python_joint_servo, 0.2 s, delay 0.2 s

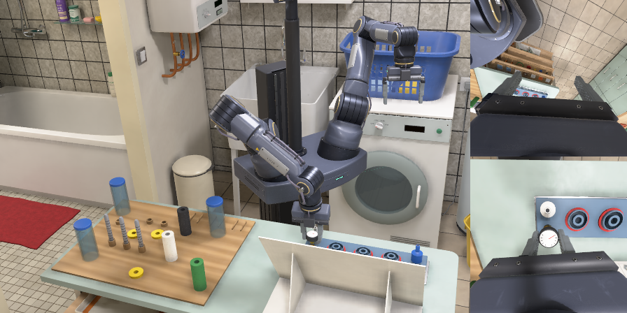R joints 34 40 36 103 -44 59 70, 437 -242 90, -11 11 -99, 69 72 0, 38. L joints -32 -31 -16 116 -24 88 -19, 248 280 353, 17 -11 -98, 56 83 0, 110. Torso joints 588. Base. Camera 1595 -1024 1125, -80 37 -47, 46 89 -8
right.servo_j([0.585, 0.690, 0.632, 1.792, -0.761, 1.027, 1.223])
right.gripper.move(0.038)
left.servo_j([-0.555, -0.540, -0.276, 2.028, -0.414, 1.544, -0.327])
left.gripper.move(0.110)
torso.move(0.588)
base.move(0.000, 0.000, 0.000)

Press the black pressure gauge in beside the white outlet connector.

right.servo_j([0.588, 0.689, 0.630, 1.795, -0.762, 1.024, 1.220])
right.gripper.move(0.030)
left.servo_j([-0.555, -0.539, -0.277, 2.027, -0.414, 1.544, -0.327])
